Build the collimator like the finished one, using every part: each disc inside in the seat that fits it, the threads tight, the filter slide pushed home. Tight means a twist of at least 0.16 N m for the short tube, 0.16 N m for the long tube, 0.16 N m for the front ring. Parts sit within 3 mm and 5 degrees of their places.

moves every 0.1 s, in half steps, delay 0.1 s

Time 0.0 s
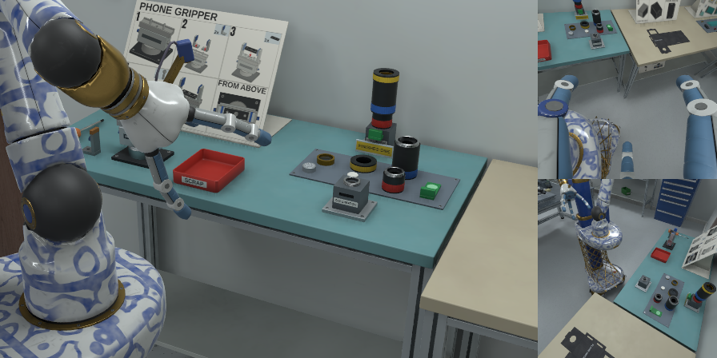C527 R485610489559568544539524411142t500418647i571541647m429541647e405561531

hold
B502500500
B509499500
B518497500
B525496500
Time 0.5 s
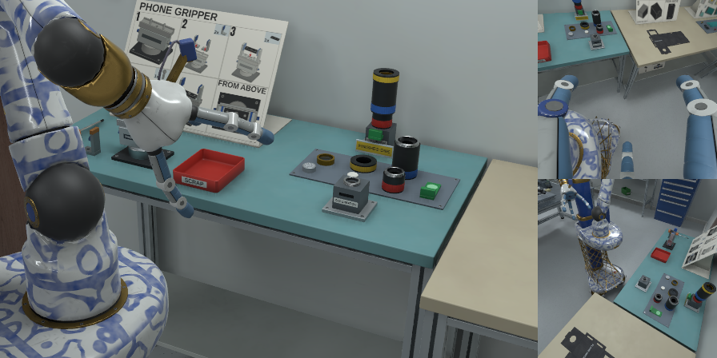C527 R486610491559567544539524411142t500418647i571541647m429541647e406561532

B532496500
B538495500
B544494500
B547493499
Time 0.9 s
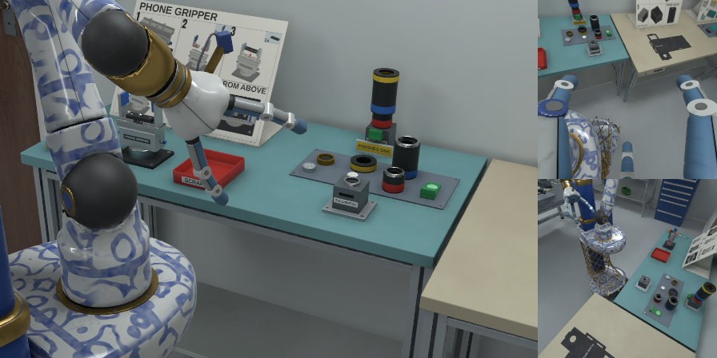C527 R498610501559568544539524411142t500418647i571541647m429541647e417561541

B548493499
B547494500
B545494500
B541494500
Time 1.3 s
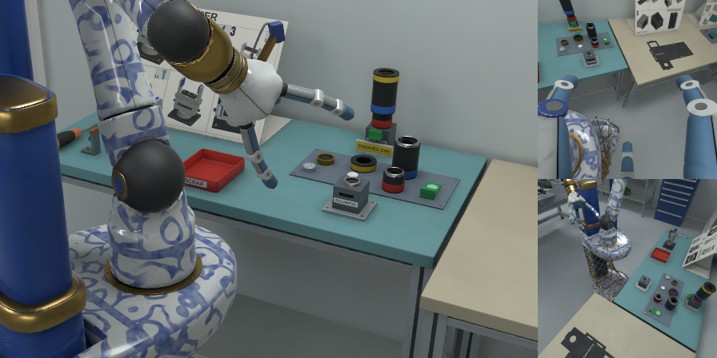C527 R516610515559568544539524411142t500418647i571541647m429541647e437561557

B535495500
B529496500
B522497500
B513498500
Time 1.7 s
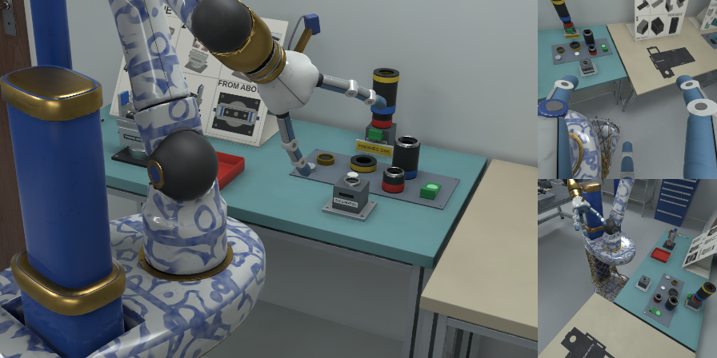C527 R527610524559568544539524411142t500418647i571541647m429541647e447561566

hold
hold
hold
hold
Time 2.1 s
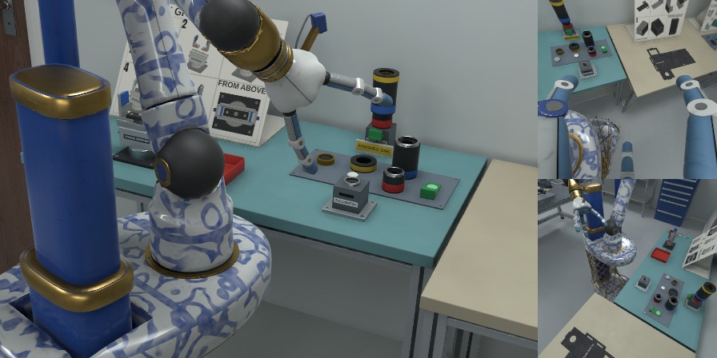C527 R528610524559568544539524411142t500418647i571541647m429541647e448561566

R509500504497496499500t500504500i497498500m503498500
R520500509492492498500t500509500i492495500m508495500
R537502519485486498500t500512500i490494500m510494500
R550506533479480496500t500510500i491495500m509495500
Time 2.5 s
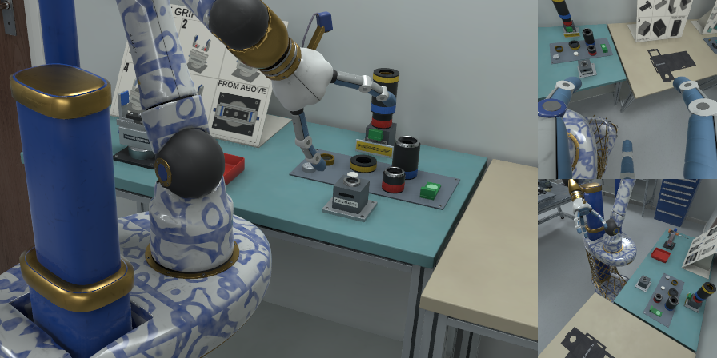C527 R532610527557570543544518412130t500427647i563536647m437536647e448561565

R562510549474472495500t500508500i491495500m509495500
R566514563469466491500t500506500i491495500m509495500e501496490
R565518573469462488500t500505500i491495500m509495500e500498493
R559520581471462487500t500506500i491495500m509495500e499498491
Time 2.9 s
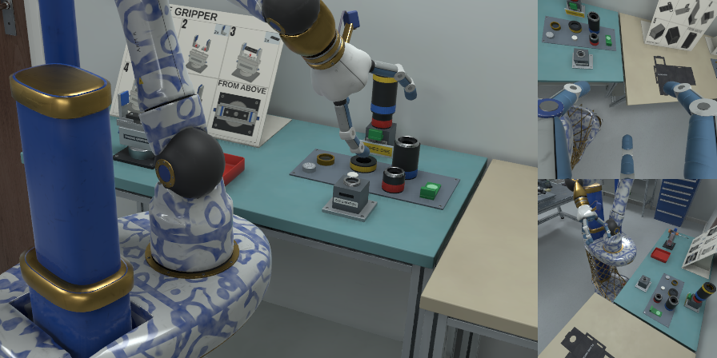C527 R546614540550576541565498424108t500436647i553530647m447530647e449560562

R554524589470462485500t500507500i491495500m509495500e498498492
R546526596472462484500t500507500i490495500m510494500e498498492
R539530603474462483500t500508500i490494500m510494500e498498489
R532532607475462482500t500508500i490494500m510494500e502496487
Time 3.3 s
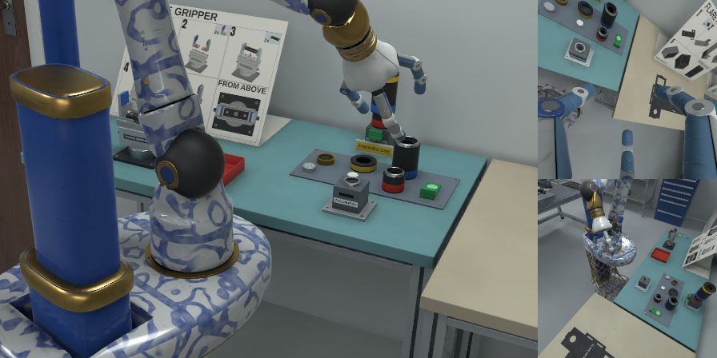C527 R556620561547580538583476449086t500444647i542525647m458524647e449559560

R522534610478460483500t500508500i490494500m510494500e506496487
R514536616480458482500t500508500i489494500m511494500e511494487
R505540621480458482500t500510500i489494500m511494500
R496542621481460481500t500512500i489493500m511494500
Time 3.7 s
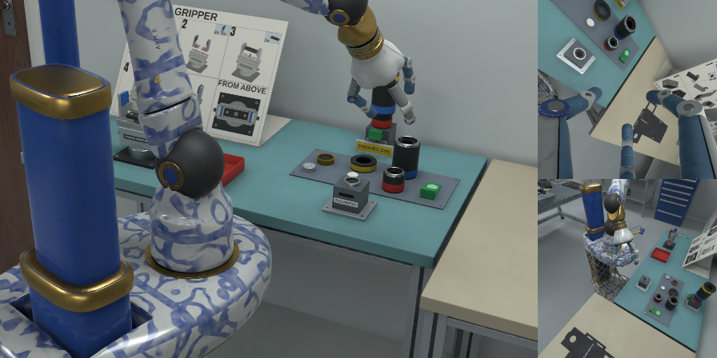C527 R559628586545581538589459481061t500454647i530518647m470517647e452558557

R486544623484458482500t500512500i495497500m505497500
R475544625485458483500t500513499i495497499m505497499
R466548626487458482500t500513499i496498499m504498499e543492490
R461548622490458483500t500506498i490494496m510494496e554492493
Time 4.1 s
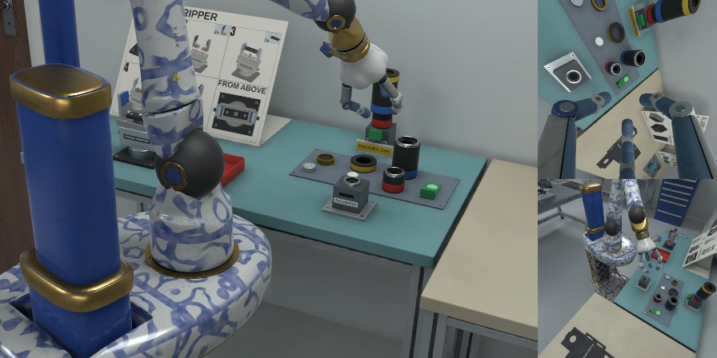C527 R554638613543580542584447514040t500470646i523513647m477513647e460556554

R462540600493464488500t500501500i498499500m502499500
R466532579495472491500t500501500
R469526561497478495500t500510497i491495496m509495496e533500508
R478518544500484496500t500501501i502501501m498501501e515502514
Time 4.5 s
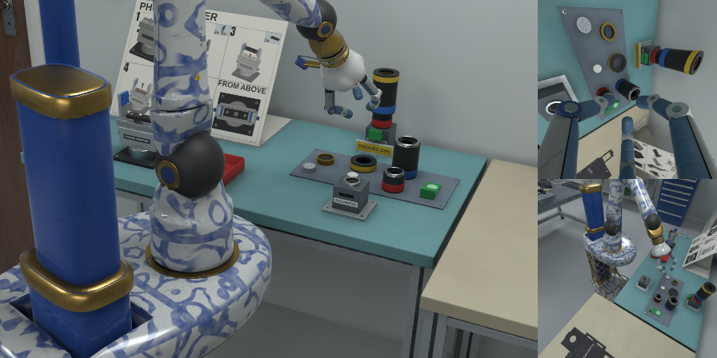C527 R547645630540579546575443533033t500473646i520512646m480512646e468555554

R487512524501490497500t500501500i498499499m502499499
Rt500497502i506504503m494503503
R498500501
Ri503502501
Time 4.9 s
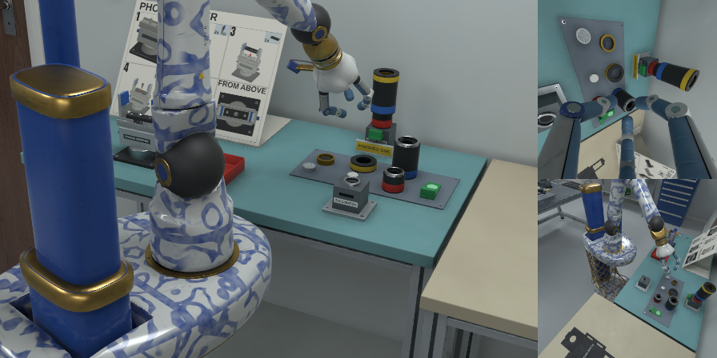C527 R544647635538579549572442537031t500475646i520512646m480511646e470555557

hold
R502504499495498503500
R504514500489494504500
R508532502477490509500
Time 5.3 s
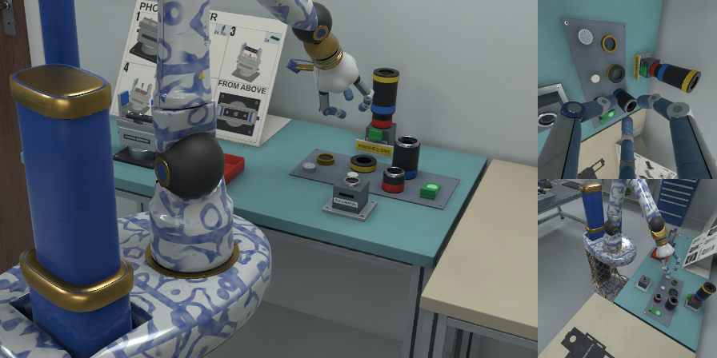C527 R544648635536581546572445541033t500475647i521512646m479512647e470556559

R510552505461482517500
R513572506450474526500
R516586507444470531500
R515588505449472531500
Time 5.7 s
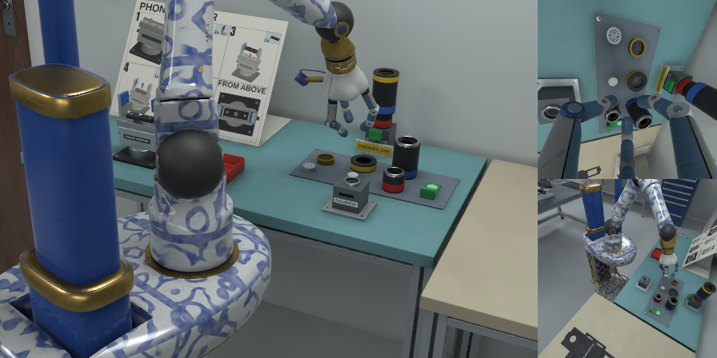C527 R547663636515597519569476568033t500475647i521512646m479512647e474568587

R512580504462478526500e544590607
R507562500476484519500e525576576
R502540499490492511500e510548543
R500520500498498504500
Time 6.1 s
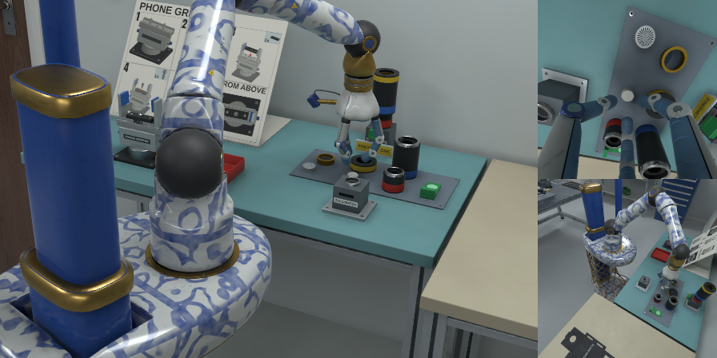C527 R548677636500600500561500579033t500475647i521512646m479512647e480584604

R500506500
hold
hold
hold
R500506500
